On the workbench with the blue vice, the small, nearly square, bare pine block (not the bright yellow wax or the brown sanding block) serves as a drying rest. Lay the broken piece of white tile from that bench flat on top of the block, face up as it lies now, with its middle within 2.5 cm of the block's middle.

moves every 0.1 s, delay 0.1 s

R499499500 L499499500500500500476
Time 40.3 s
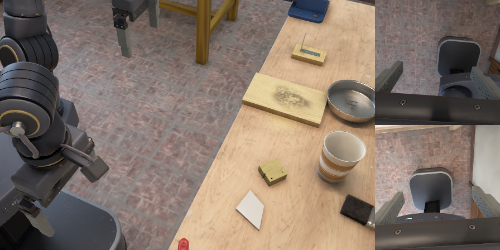C549 R452634325500600500458500409110e375564317 L475621418500600500458500409110e410564462

L503502495500501500500
L510507488500502499500
R499500500 L520513479499503498500
L528518471498505497500
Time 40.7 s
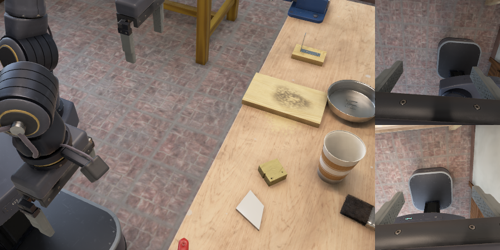C549 R453634325500600500458500409110e376564317 L480624413501600500456500410098e416563459

L533522465498506497500
L534523464498507496500
L534523464498508496500
L533522463497508495500
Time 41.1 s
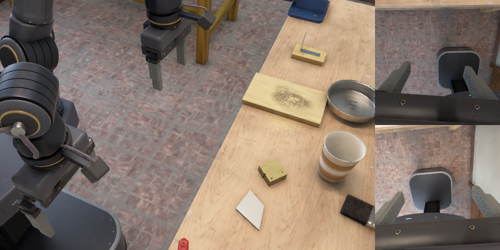C549 R453634325500600500458500409110e375564317 L495634397505600497446500416086e431565448

L532522462497508495500
L531523464497509496500
L532525464497509496500
L532525465496509495500
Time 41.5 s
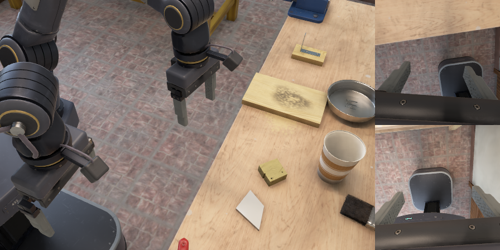C549 R452634325500600500458500409110e375564317 L509645381510599492436500423086e445571437

L531525466496509495500
L530526469497508496500
L530527468497508496500
L528527467496507497500
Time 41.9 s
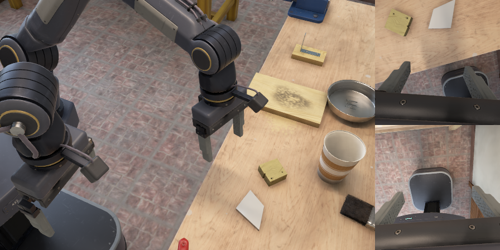C549 R453634325500600500458500409110e375564317 L524658364514598485425500433086e458581426

L526529469496507497500
L524531472497506497500
L517526480498504498500
L510520488498503498500
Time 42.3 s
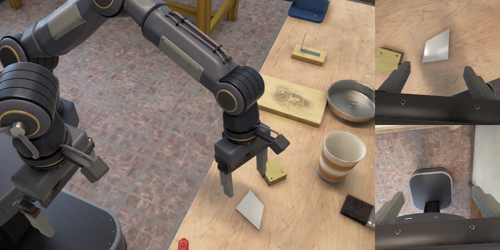C549 R453634325500600500458500409110e375564317 L534671353515597480420500439086e467594416

L505513494
L501505498
hold
hold
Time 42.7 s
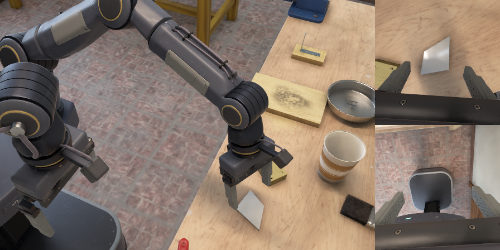C549 R452634325500600500458500409110e375564317 L534673352516597479420500440086e468597415

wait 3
L498498501
hold
hold
L499499500
hold
L499502500
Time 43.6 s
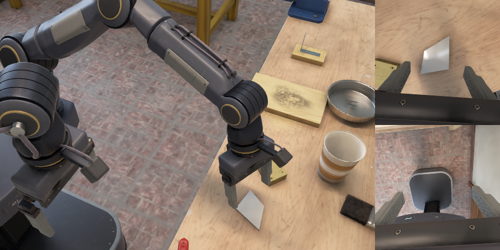C549 R452634325500600500458500409110e375564317 L534673352516597479420500440086e468596415

L501513500
L503524499
L504525499
L503519499500499500500
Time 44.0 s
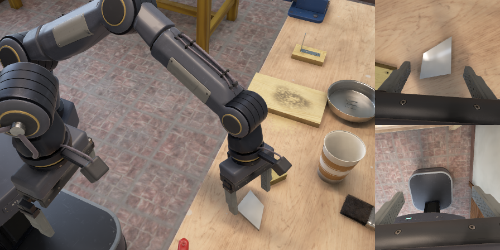C549 R453634325500600500458500409110e375564317 L536682351515597479420500440086e471600414

L502512499
L502507499
L500504499
hold
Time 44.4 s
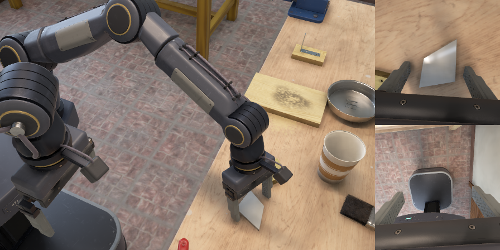C549 R452634325500600500458500409110e375564317 L537686351515597479420500439086e472603412

L499499500
L499498501500500500460
L499499501500500500460
L499499500500500500460
hold
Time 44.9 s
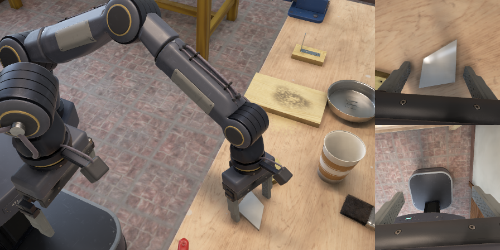C549 R452634325500600500458500409110e375564317 L537686351515597479420500439086e472603412

hold
L499499501500500499464
hold
hold
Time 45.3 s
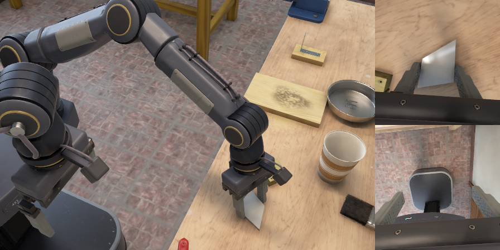C549 R452634325500600500458500409110e375564317 L537686351516597479420500439056e472603412

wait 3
L499499500
hold
hold
L500487501
L501474503
L501468503
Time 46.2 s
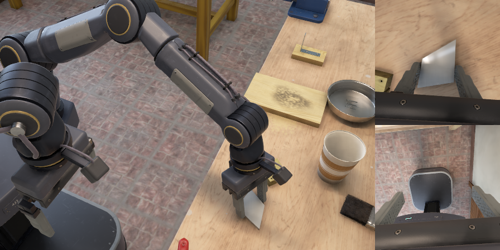C549 R453634325500600500458500409110e375564317 L537682351516597479420500439056e471601413

L500472503
L499483502
L499494501
hold
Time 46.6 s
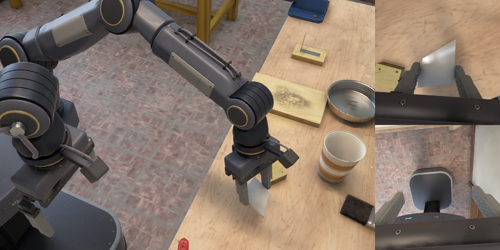C549 R452634325500600500458500409110e375564317 L537673352516597479420500439056e469598414

hold
L506494511
L514490523
L522491535
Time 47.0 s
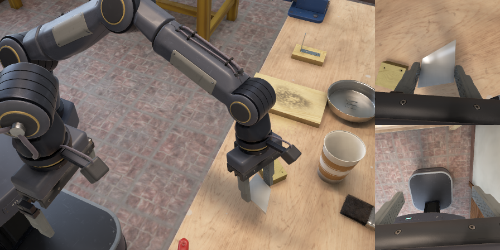C549 R452634325500600500458500409110e375564317 L542670359516597479420500440056e470598416

L526497540500501501500
L523503537
L517507530
L509512518500500499500
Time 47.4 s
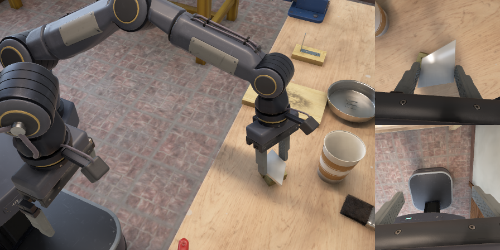C549 R453634325500600500458500409110e375564317 L551672372515597479420499440056e474603423

L503518508
L500518502
L499513500
L499507500
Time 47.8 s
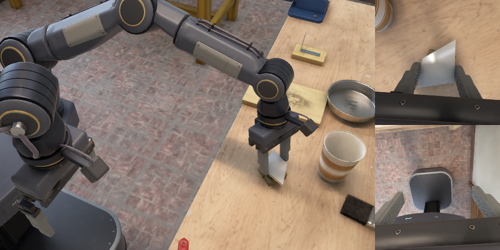C549 R453634325500600500458500409110e375564317 L552679374515597479420500440056e475605424

L498504501
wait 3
L499500500500500500528
hold
hold
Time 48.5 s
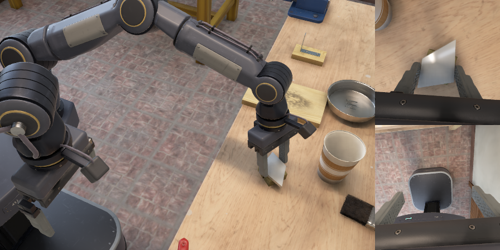C549 R452634325500600500458500409110e375564317 L552680374515597479420500440056e476606424

hold
L499500500
hold
hold
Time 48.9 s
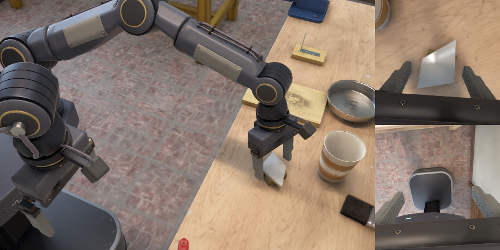C549 R452634325500600500458500409110e375564317 L552681374515597479420500440084e476606424

hold
L499494500
L499486501
L497475504
L492465508
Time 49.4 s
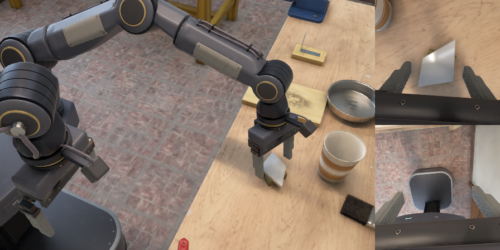C549 R453634325500600500458500409110e375564317 L552677375515597479420500440084e474603425

L487463513
L485467517
L486474518
L488481515
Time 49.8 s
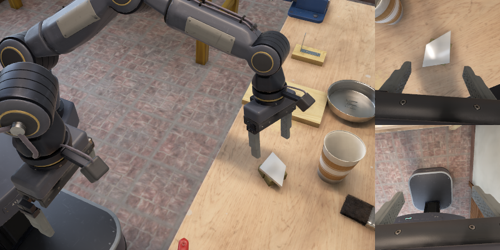C549 R452634325500600500458500409110e375564317 L547662381516596479420500440084e468593431

L491489510
L495495504
hold
hold
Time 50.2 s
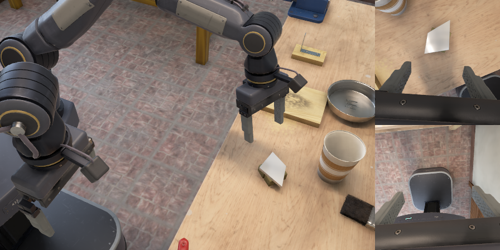C549 R453634325500600500458500409110e375564317 L544658384516597479420500440084e466590434

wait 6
L499499501
hold
hold
hold
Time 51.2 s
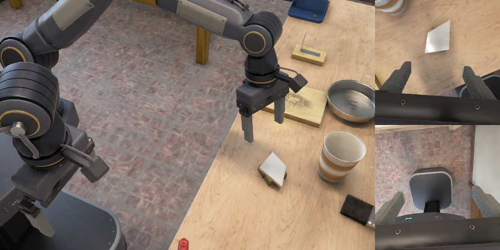C549 R452634325500600500458500409110e375564317 L544658384515597479420500440084e466590434

hold
hold
hold
hold
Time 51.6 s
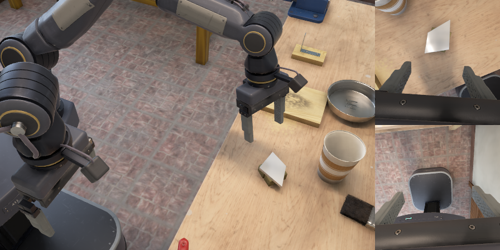C549 R452634325500600500458500409110e375564317 L544658384515597479420500440084e466590434

done
